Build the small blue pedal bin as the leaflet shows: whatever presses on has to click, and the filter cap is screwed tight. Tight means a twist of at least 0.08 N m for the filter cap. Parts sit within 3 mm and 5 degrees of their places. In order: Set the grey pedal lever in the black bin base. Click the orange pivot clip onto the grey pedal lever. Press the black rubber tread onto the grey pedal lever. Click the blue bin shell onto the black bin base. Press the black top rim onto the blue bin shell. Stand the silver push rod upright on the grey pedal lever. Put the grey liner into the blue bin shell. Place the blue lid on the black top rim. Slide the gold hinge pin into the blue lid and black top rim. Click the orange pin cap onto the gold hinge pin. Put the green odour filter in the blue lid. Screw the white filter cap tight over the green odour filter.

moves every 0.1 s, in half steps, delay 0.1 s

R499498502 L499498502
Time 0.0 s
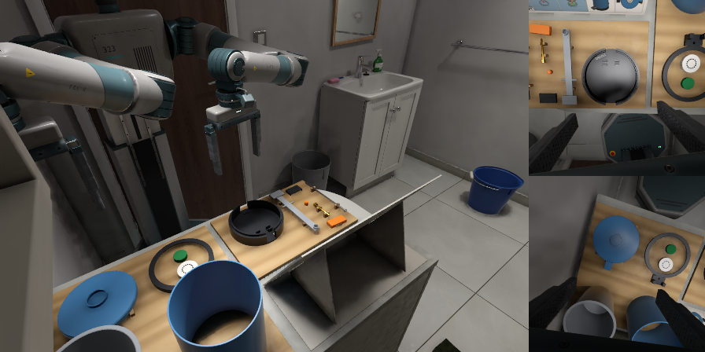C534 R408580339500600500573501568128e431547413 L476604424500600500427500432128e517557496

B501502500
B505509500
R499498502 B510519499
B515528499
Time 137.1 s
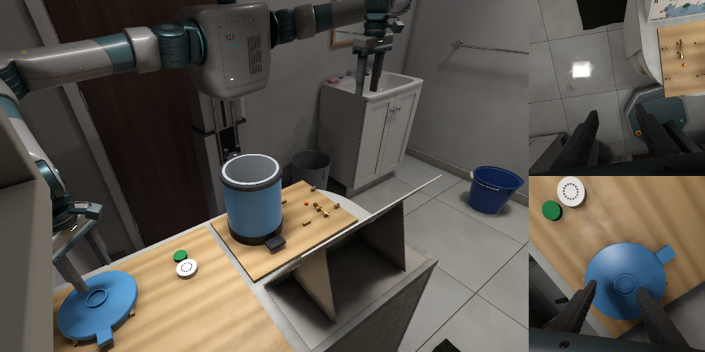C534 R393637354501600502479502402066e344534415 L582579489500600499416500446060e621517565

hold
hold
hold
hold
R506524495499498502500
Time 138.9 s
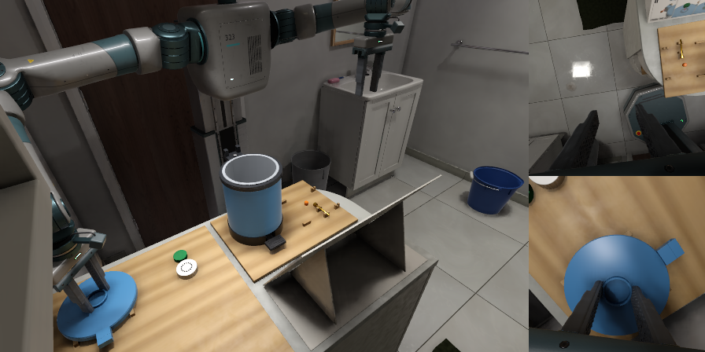C534 R391652351500600500481500402047e350538409 L582579490500600499416500446060e621517565

R522386514498480499500
R545356534498458499500
R572354557500430500500
R591366572500410500500
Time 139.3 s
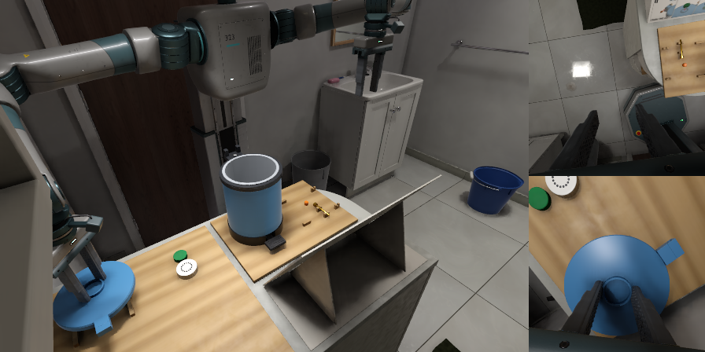C534 R394639352500600500489500401047e346535413 L582579489500600499416500446060e621517565

R607382581502396501500
R618392587502388501500
R625398590502384501500
R630402594502382501500
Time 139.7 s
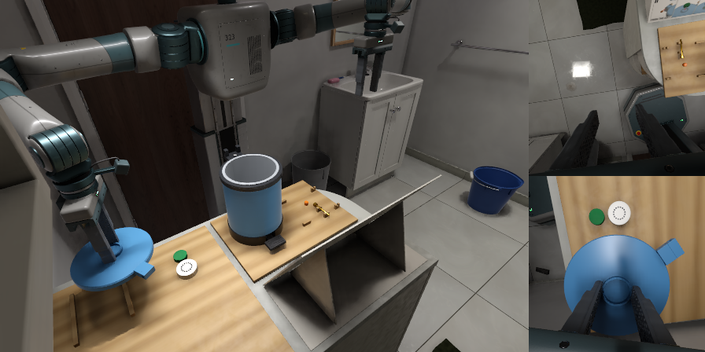C534 R409620363500600500538500407047e344533415 L582579490500600499416500446060e621517565

R630408596503380500500
R629414598503378500500
R629420598503376500500
R630424596502376501500e589502422 Le500502497
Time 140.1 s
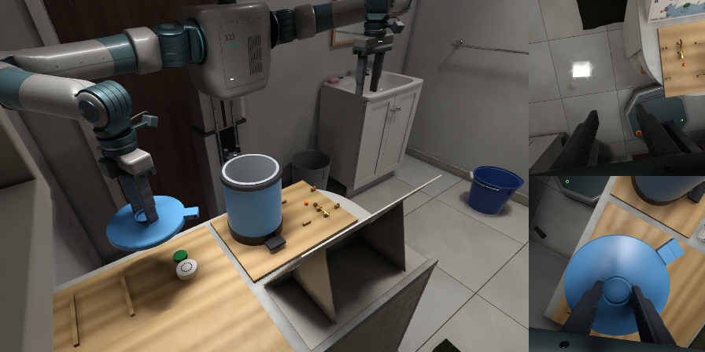C534 R428606377499600500585500447047e350533409 L582579490500600499416500446060e621517565

R632430597500374500500e605498414
R632436600500374500500e624492413
R634442602502374501500e638486411
R635450603503374500500
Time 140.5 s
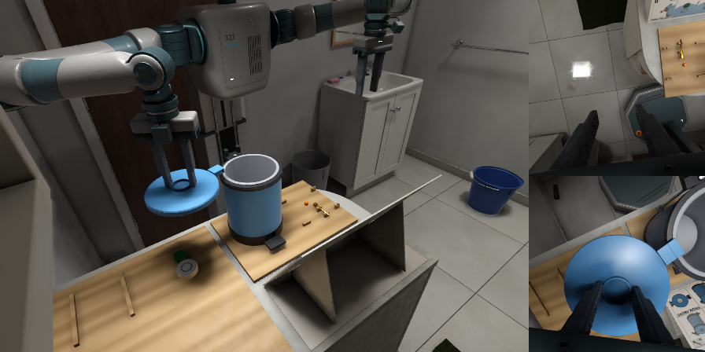C534 R448595391499600499599501510047e364534397 L582579489500600499416500446060e621517565

R634458602503374500500
R633468599503374500500
R626486595500378500500e678490441
R616506588500388500500 Le498494499
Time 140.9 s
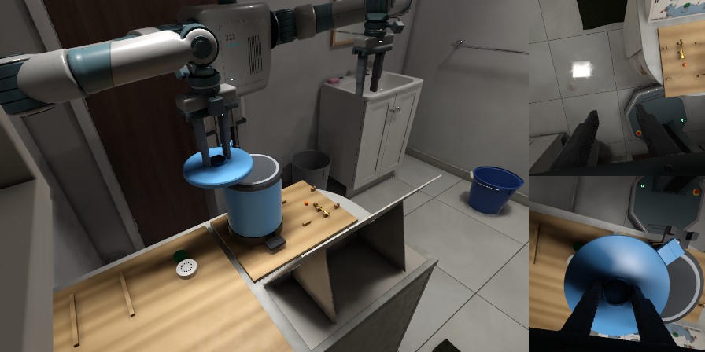C534 R469589406499600500572501570047e388532385 L582579490500600499416500446060e621517565

R589532568501414498500
R559550548501440498500
R529546527
hold
